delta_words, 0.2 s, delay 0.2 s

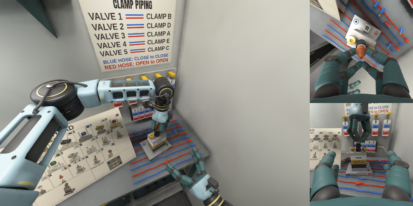R 112 458 204, -51 -7 86, 86 0 51, 112, tips 19 -66 131, 19 66 131, -19 66 131, -19 -66 131. L 27 421 333, -1 100 0, 48 0 88, 18, tips 19 17 130, 19 -17 130, -19 -3 131, -19 7 130. Base. Camera 1469, 0 62 78, 100 0 0

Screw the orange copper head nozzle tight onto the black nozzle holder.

R right 0 tipaway 0t500500500i500500500m500500500r500500500 L left 2 near 3 cw 11 close 15t500487495i500523489m500522487r500479488 B500500500
